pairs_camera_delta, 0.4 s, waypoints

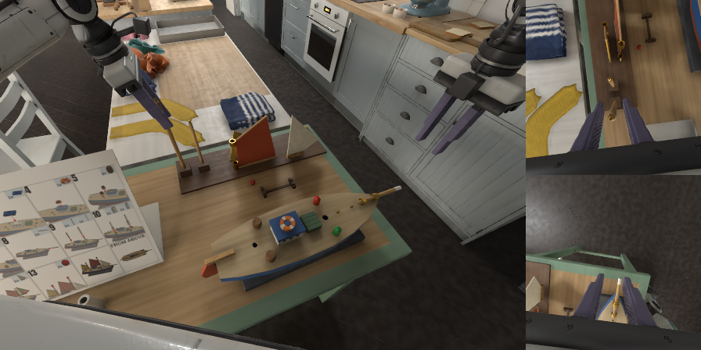R 382 -75 492, -1 63 78, 37 72 -58, 36. L -254 -147 565, 25 54 81, 37 72 -59, 36. Base. Head 9 51. Camera 572, 0 -63 -77

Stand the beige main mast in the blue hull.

R: position x=+0 y=+0 z=+0 rotation rx=+0.0 ry=+0.0 rz=+0.0 | L: position x=+2 y=+0 z=+1 rotation rx=-0.1 ry=+0.0 rz=+0.0 grip=-4
